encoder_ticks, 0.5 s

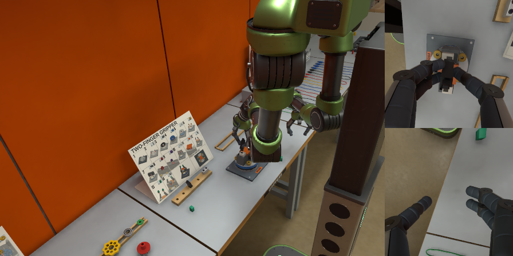R joints 40 -13 98 -36 -102 -67, 241 -441 921, 0 0 -100, 91 42 0, 54, tips 0 -36 146, 12 35 147, -12 35 147. L joints -55 13 79 -34 -76 -122, 404 -143 978, -6 8 -100, 100 2 -6, 11, tips 0 13 145, 12 -14 147, -12 -15 146. Torso joints 844. Base. Camera -219 866 1883, 57 -61 -56, -77 -63 -10
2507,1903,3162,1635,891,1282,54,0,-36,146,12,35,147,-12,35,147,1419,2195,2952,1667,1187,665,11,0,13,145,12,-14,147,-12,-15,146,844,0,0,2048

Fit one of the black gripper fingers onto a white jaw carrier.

2508,1903,3162,1635,891,1282,54,0,-37,145,12,35,146,-12,34,146,1419,2198,2922,1663,1208,679,0,0,8,143,12,-7,144,-12,-10,144,844,0,0,2048
